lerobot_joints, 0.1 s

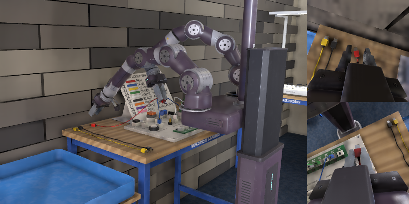R joints -28 28 25 77 -157 -78 32, 341 55 180, -55 14 -82, 25 97 0, 17. L joints -4 53 31 47 -43 11 51, 724 172 64, 66 9 -75, 13 -99 0, 32. Torso joints 757. Base. Camera -642 1269 479, 64 -74 -20, -76 -65 1
{"right_j1.pos": -27.9, "right_j2.pos": 28.5, "right_j3.pos": 24.7, "right_j4.pos": 76.6, "right_j5.pos": -157.1, "right_j6.pos": -78.3, "right_j7.pos": 31.9, "right_grip.pos": 18, "left_j1.pos": -4.0, "left_j2.pos": 52.9, "left_j3.pos": 30.6, "left_j4.pos": 47.1, "left_j5.pos": -43.1, "left_j6.pos": 11.2, "left_j7.pos": 51.4, "left_grip.pos": 34, "t1.pos": 756.8, "forward.pos": 0.0, "left.pos": 0.0, "turn_left.pos": 0.0}

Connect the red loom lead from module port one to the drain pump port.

{"right_j1.pos": -27.9, "right_j2.pos": 28.5, "right_j3.pos": 24.7, "right_j4.pos": 76.6, "right_j5.pos": -157.1, "right_j6.pos": -78.3, "right_j7.pos": 31.9, "right_grip.pos": 0, "left_j1.pos": -5.3, "left_j2.pos": 50.9, "left_j3.pos": 43.6, "left_j4.pos": 34.7, "left_j5.pos": -53.7, "left_j6.pos": 13.1, "left_j7.pos": 63.8, "left_grip.pos": 39, "t1.pos": 756.8, "forward.pos": 0.0, "left.pos": 0.1, "turn_left.pos": 0.0}
